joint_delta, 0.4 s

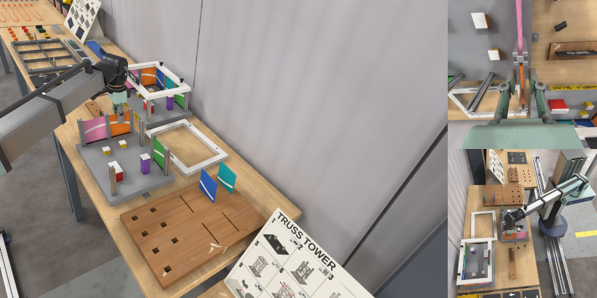R joints 69 95 180 179 0 -95 -148, 341 -762 95, 0 0 -100, 98 -20 0, 24. Torso joints 604. Base. Camera -575 -185 805, 44 -66 -61, -75 -64 15

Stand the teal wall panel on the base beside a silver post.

R502530502502500470503500 B500500500
